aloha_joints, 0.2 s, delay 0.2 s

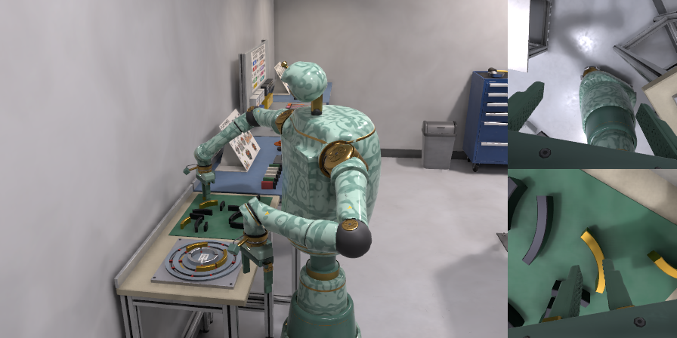R joints 68 83 -99 80 111 -66 0, 336 -592 917, 0 0 -100, 24 -97 0, 25. L joints 56 69 -65 129 108 -109 108, 337 296 1024, 0 0 -100, 27 -96 0, 110. Torso joints 435. Base. Camera 634 1437 1804, -24 -91 -35, -96 26 -3
[0.973, 1.202, -1.140, 2.249, 1.891, -1.903, 1.884, 1.00, 1.187, 1.455, -1.721, 1.404, 1.942, -1.151, 0.001, 0.23, 0.435, 0.000, 0.000, 0.000]

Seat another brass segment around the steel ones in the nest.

[0.973, 1.202, -1.140, 2.250, 1.891, -1.904, 1.885, 1.00, 1.175, 1.462, -1.718, 1.372, 1.953, -1.137, -0.054, 0.23, 0.435, 0.000, 0.000, 0.000]
